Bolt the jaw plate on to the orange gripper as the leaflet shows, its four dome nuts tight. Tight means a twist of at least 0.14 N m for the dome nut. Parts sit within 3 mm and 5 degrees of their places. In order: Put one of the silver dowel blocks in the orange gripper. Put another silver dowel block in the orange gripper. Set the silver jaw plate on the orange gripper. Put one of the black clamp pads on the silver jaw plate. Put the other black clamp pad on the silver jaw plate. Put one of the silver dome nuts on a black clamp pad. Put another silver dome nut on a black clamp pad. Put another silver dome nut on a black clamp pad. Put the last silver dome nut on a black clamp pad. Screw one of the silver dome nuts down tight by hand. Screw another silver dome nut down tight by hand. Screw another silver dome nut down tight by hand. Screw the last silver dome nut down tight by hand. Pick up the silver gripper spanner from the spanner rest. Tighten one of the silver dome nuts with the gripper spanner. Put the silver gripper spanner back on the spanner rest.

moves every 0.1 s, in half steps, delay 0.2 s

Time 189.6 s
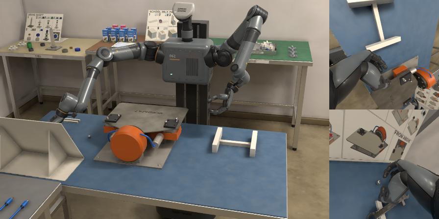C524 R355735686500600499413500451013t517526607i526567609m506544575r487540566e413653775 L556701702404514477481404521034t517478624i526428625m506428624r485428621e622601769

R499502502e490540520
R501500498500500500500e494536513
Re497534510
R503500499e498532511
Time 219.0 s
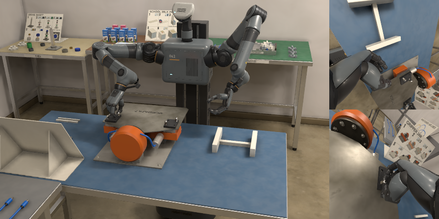C524 R434711707500600500436500423000t515534607i525554608m506545564r486543557e404654805 L556700703404514477481404521034t517478624i526428625m506428624r485428621e622601770

R509488494
hold
Rt506505497i500496497
R508492495
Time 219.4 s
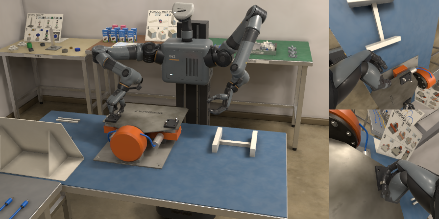C524 R435711708500600500422500437000t515534608i525554609m506545564r486543557e404656800 L556700703404514477481404521034t517478624i526428625m506428624r485428621e622601770

R508492495498500499500
hold
hold
Lt500504501i501495501m500504498r500501499
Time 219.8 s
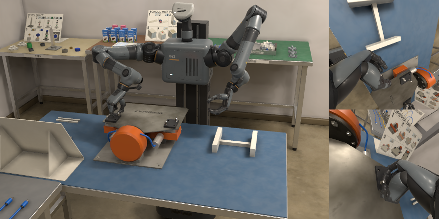C524 R435711708500600500422500437000t516534608i525554609m506545564r486543557e404656800 L556700703404514477481404521034t517478624i526428625m506428624r485428621e622601770

Lt499514501i501484502m500516488r501513493
Lt500525500i503475501m500524472r502526478
Lt500526498i502476498m500522458r502529459
Lt501521497i502483497m500512469r501516457
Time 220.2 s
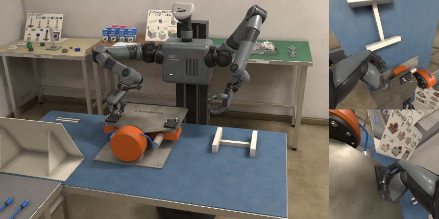C524 R435711708500600500422500437000t516534608i525555609m506545564r486543557e404656800 L556700703404514477481404521039t517483625i526421626m506435620r486432619e622601770

Lt500512497r500506473
Lm500501494r500499489
Lm500500495r500500495
hold
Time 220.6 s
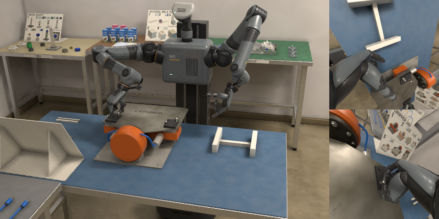C524 R435711708500600500422500437000t516534608i525555609m506545564r486543557e404656800 L556700703404514477481404521068t517511622i529397624m506457580r487460571e622601770

hold
L501500498
L497498498502498504500
L492496498502494508500
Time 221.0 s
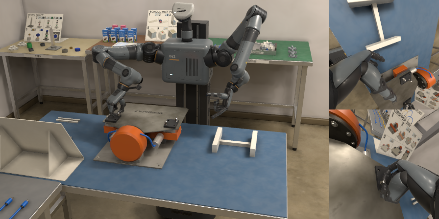C524 R435711708500600500422500437000t516534608i525555609m506545564r486543557e404656800 L556700703404514477481404521071t517513622i529395623m506457575r487460567e622601770

L487494499503492514500
L485490498507490516500e517510492
L479488496507488519500e515510490
L475484494507486523500e521516492
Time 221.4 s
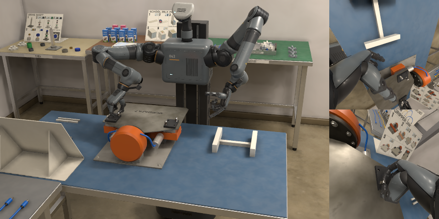C524 R435711708500600500422500437000t516534608i525555609m506545564r486543557e404656800 L553699703404508473487402518071t517513622i529395623m506457575r487460567e624603769

L473480495511482528500e525522494
L469476493515480530500e527524493
L467474492515480533500e531528491
L468468490519478535500e531532491
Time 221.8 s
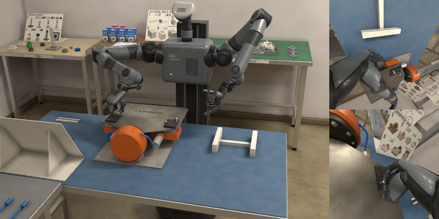C524 R435711708500600500422500437000t516534607i525555609m506545564r486543557e404656800 L547694701408494462502400510071t517513622i529395623m506457575r487460567e628606768

L470466489520478536500e534536490
L468464487524476538500e533540487
L471462487526476542500e532546486
L472460485531476542500e532548486
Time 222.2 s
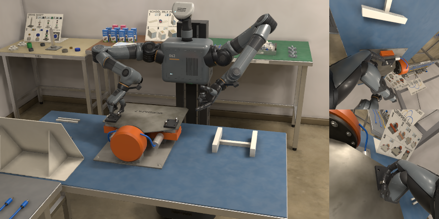C524 R435711708500600500422500437000t516534607i525555609m506545564r486543557e404656800 L540687699419479445527404498071t517513622i529395623m506457575r487460567e635612765

L474460484535478542500
L477462484539478544500
L480464483541478544500e529562480
L481466481546482544500
